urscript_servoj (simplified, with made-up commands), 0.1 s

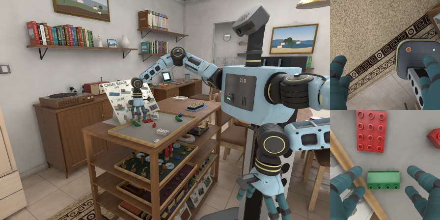R joints -44 136 7 82 -45 57 76, 484 -454 52, 0 0 -100, -25 97 0, 67, tips 19 -42 131, 19 41 131, -19 41 131, -19 -41 131. L joints 72 101 -93 138 -103 73 -52, 282 343 -1, 0 0 -100, 0 -100 0, 112, tips 19 66 131, 19 -66 131, -19 -66 131, -19 66 131. Torso joints 670. Base. Camera 663 667 421, -29 -92 -27, -95 31 -2
right: servoj([-0.7714, 2.3703, 0.1285, 1.4397, -0.7868, 0.9937, 1.3191])
right: rq_move(103)
right: set_thumb([0.019, -0.042, 0.131])
right: set_index([0.019, 0.041, 0.131])
right: set_middle([-0.019, 0.041, 0.131])
right: set_ring([-0.019, -0.041, 0.131])
left: servoj([1.2529, 1.7653, -1.6260, 2.4025, -1.7971, 1.2816, -0.9028])
left: rq_move(0)
left: set_thumb([0.019, 0.066, 0.131])
left: set_index([0.019, -0.066, 0.131])
left: set_middle([-0.019, -0.066, 0.131])
left: set_ring([-0.019, 0.066, 0.131])
set_torso([0.670])
set_base([0.000, 0.000, 0.0000])

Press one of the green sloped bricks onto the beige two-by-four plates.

right: servoj([-0.7909, 2.3687, 0.1304, 1.4389, -0.7890, 0.9749, 1.3197])
right: rq_move(102)
right: set_index([0.019, 0.042, 0.131])
right: set_middle([-0.019, 0.042, 0.131])
right: set_ring([-0.019, -0.042, 0.131])
set_base([0.000, 0.000, 0.0002])
